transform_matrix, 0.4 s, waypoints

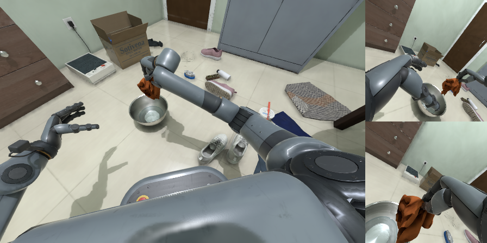R 684 50 362, 31 21 -93, 81 45 37, 0, tips 14 39 123, 24 50 125, 6 50 126, -13 47 121. L 448 275 389, 55 -76 -35, -83 -55 -9, 96, tips 17 13 122, 29 -106 123, 6 -107 125, -18 -107 121. Camera 119 -14 748, 54 -11 -83, -20 -98 0
right matrix: -0.497 0.809 0.313 0.684 0.868 0.453 0.205 0.050 0.024 0.374 -0.927 0.362; gripper: 0.000; thumb: 0.014 0.039 0.123; index: 0.024 0.050 0.125; middle: 0.006 0.050 0.126; ring: -0.013 0.047 0.121
left matrix: 0.125 -0.829 0.545 0.448 -0.340 -0.552 -0.761 0.275 0.932 -0.090 -0.350 0.389; gripper: 0.096; thumb: 0.017 0.013 0.122; index: 0.029 -0.106 0.123; middle: 0.006 -0.107 0.125; ring: -0.018 -0.107 0.121

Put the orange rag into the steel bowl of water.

right matrix: -0.554 0.780 0.292 0.689 0.832 0.508 0.223 0.097 0.026 0.367 -0.930 0.291; thumb: 0.021 0.068 0.110; index: 0.022 0.031 0.117; middle: 0.006 0.039 0.120; ring: -0.012 0.048 0.121
left matrix: 0.124 -0.829 0.545 0.448 -0.339 -0.552 -0.762 0.274 0.932 -0.091 -0.350 0.389
